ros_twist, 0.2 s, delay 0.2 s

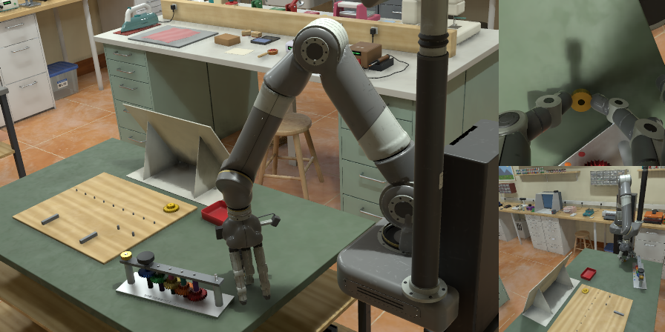R 447 154 35, 0 0 -100, -82 57 0, 21, tips 0 -24 176, 30 96 176, 0 20 178, -30 97 176. Base. Camera -591 1182 1042, 63 -65 -43, -74 -66 -8

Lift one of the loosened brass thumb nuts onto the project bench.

twist: {linear: {x: -0.001, y: 0.001, z: -0.032}, angular: {x: 0.01, y: 0.02, z: 0.00}}
gripper: {position: 0.006}
thumb: {thumb_x: 0.000, thumb_y: 0.000, thumb_z: 0.000}
index: {index_x: 0.000, index_y: 0.000, index_z: 0.000}
middle: {middle_x: 0.000, middle_y: 0.000, middle_z: 0.000}
ring: {ring_x: 0.000, ring_y: 0.000, ring_z: 0.000}
cmd_vel: {linear: {x: 0.000, y: 0.000}, angular: {z: 0.00}}
